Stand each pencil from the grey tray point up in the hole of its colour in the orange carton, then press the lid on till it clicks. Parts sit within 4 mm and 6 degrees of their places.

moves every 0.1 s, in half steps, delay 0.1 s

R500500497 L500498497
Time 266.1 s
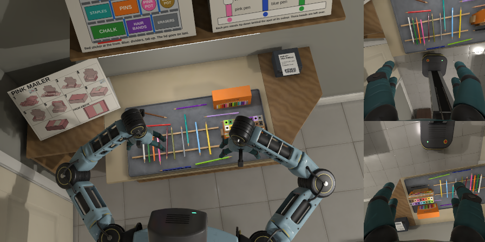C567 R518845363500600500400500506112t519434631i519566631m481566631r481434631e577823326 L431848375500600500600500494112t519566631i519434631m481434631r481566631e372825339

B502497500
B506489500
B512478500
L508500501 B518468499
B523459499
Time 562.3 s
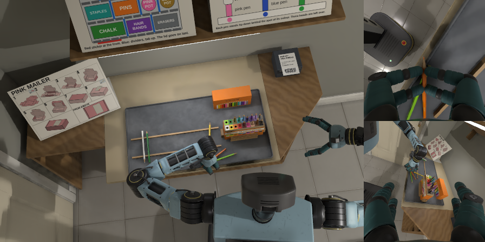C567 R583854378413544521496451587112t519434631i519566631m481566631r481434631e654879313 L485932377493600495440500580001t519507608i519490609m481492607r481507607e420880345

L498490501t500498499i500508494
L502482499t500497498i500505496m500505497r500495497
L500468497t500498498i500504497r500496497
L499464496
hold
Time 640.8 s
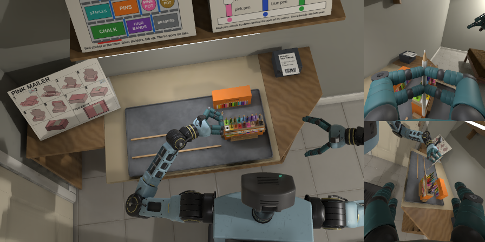C567 R583854378413545521496451587112t519434631i519566631m481566631r481434631e654879313 L508873410587510549549497413000t519507608i519493608m481493608r481507608e423895322

L520516500
L509510498
hold
hold
hold
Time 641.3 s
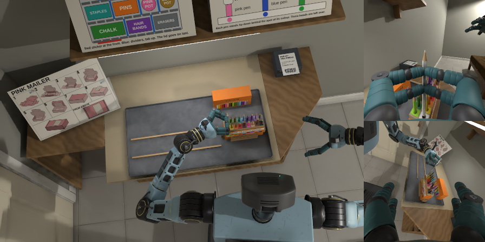C567 R583854378413545521496451587112t519434631i519566631m481566631r481434631e654879313 L511875410586500550550500414000t519507608i519494608m481493608r481507608e427900321

hold
hold
L499500498
L496500498
hold
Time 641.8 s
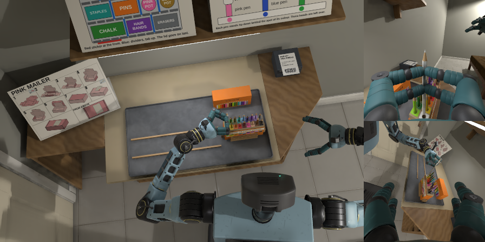C567 R583854378413545521496451587112t519434631i519566631m481566631r481434631e654879313 L511875410586500551551500414000t519507608i519494608m481494607r481507608e427900320

hold
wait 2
L500502497
L501506494
L501508494t500496497r500491492
L499508496
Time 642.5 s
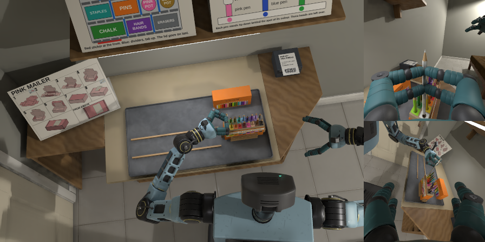C567 R583854378413545521496451587112t519434631i519566631m481566631r481434631e654879313 L511876410586500551551500414000t519507608i519493608m481494607r481507609e427900320

hold
hold
hold
hold
L500506497
L500512497
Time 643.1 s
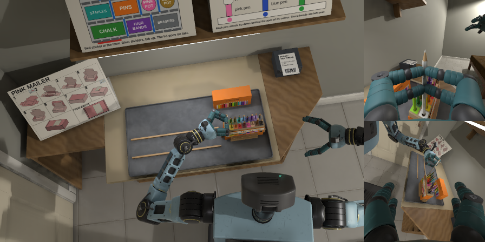C567 R583854378413545521496451587112t519434631i519566631m481566631r481434631e654879313 L511877410586500551551500414000t519508608i519493608m481494607r481507609e427901319

L500518500t500495497m500506496r500491491
L500522500
L503530500
L503542500498500504500
L503558500
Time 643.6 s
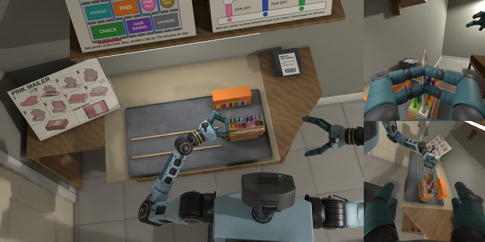C567 R583854378413545521496451587112t519434631i519566631m481566631r481434631e654879313 L512882410586501550550500414000t519508608i519493608m481494607r481507609e429903317

L503570500496500505500
L502578499
L499578498
L499556498
L499532498i500508493m500506497
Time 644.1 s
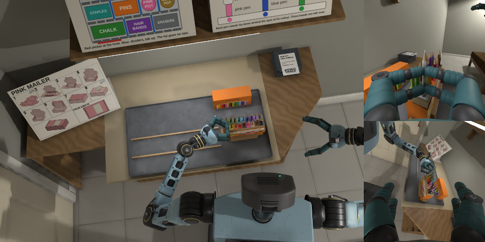C567 R583854378413545521496451587112t519434631i519566631m481566631r481434631e654879313 L512897410586503550550500414000t519508608i519493608m481494607r481507609e434907313

hold
hold
hold
L499498498
Lt500498498i500504496m500503499r500495495
Lt500499500i500499500m500501500r500499500
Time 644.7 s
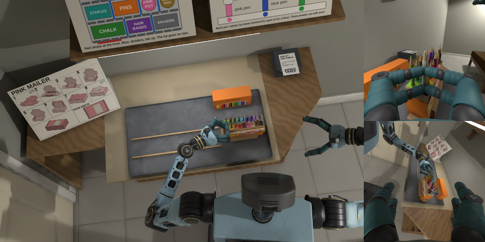C567 R583854378413545521496451587112t519434631i519566631m481566631r481434631e654879313 L512898410586503550550500414000t519508608i519493608m481494607r481508609e435907313

Lt500502500i500498500m500498500r500502500
Lt500504500i500497500m500496500r500504500
Li500496500m500497500
Lm500497501r500503500
hold
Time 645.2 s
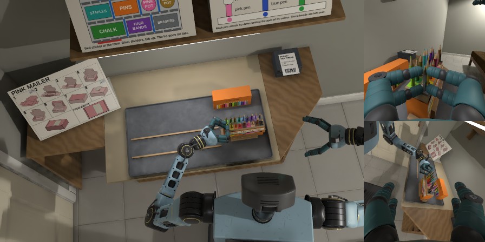C567 R583854378413545521496451587112t519434631i519566631m481566631r481434631e654879313 L512898410586503550550500414006t519511608i519489608m481490607r481511609e435907313

Lt500501501i500499501m500498502
hold
L496498498
L490494493
L480486487
L475470484
